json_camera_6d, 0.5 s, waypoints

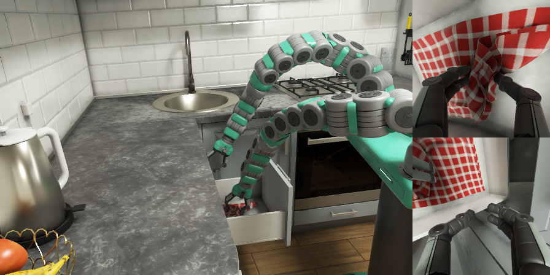R 27 144 1554, -47 84 26, -88 -44 -16, 22, tips 0 -20 146, 12 19 146, -12 19 147. L 133 345 1542, -29 85 45, 95 31 2, 42, tips 0 30 146, 12 -29 147, -12 -29 147. Camera 1324, -6 -93 -36
{"right": {"position": [0.027, 0.144, 1.554], "rotation": [0.022, 0.308, -0.951, -0.881, -0.445, -0.164], "gripper": 0.022, "thumb": [0.000, -0.020, 0.146], "index": [0.012, 0.019, 0.146], "middle": [-0.012, 0.019, 0.147]}, "left": {"position": [0.133, 0.345, 1.542], "rotation": [0.122, -0.429, 0.895, 0.949, 0.315, 0.021], "gripper": 0.042, "thumb": [0.000, 0.030, 0.146], "index": [0.012, -0.029, 0.147], "middle": [-0.012, -0.029, 0.147]}}

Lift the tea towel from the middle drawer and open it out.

{"right": {"position": [0.027, 0.133, 1.549], "rotation": [0.022, 0.308, -0.951, -0.881, -0.445, -0.164], "gripper": 0.022, "thumb": [0.000, -0.020, 0.146], "index": [0.012, 0.020, 0.146], "middle": [-0.012, 0.020, 0.147]}, "left": {"position": [0.135, 0.345, 1.540], "rotation": [0.116, -0.425, 0.898, 0.936, 0.350, 0.045], "gripper": 0.032, "thumb": [0.000, 0.025, 0.146], "index": [0.012, -0.023, 0.147], "middle": [-0.012, -0.024, 0.147]}}
